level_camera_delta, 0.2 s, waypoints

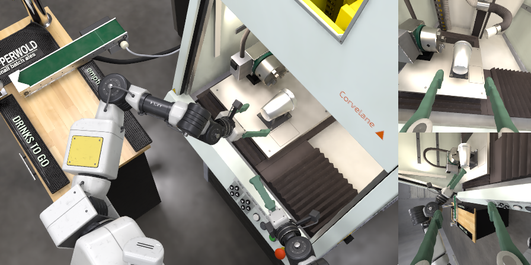R 163 1344 428, -30 47 83, 42 85 -33, 117. L 162 1440 727, 68 58 44, 55 -1 -83, 107. Camera 1776, -2 90 43, 100 2 0

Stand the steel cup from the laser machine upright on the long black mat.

R507500520492510513500 L516508508500498498500
